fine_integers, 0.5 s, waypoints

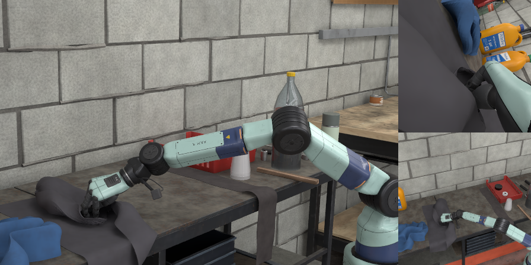R 861 19 920, 45 -29 -84, 78 59 21, 0, tips -2 52 119, 19 35 119, 8 55 128, -10 43 56, -22 42 51. Camera 687 1647 1524, -7 -97 -22, -100 7 2
86128,1911,91980,12154,22717,-658,0,-216,5161,11924,1943,3546,11941,790,5519,12814,-1002,4349,5566,-2196,4166,5091

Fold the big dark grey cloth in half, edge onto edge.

86089,1916,91339,12171,22773,-677,0,1987,8386,10124,1778,3024,11560,366,3016,11299,-1013,4375,5540,-2134,4126,5141
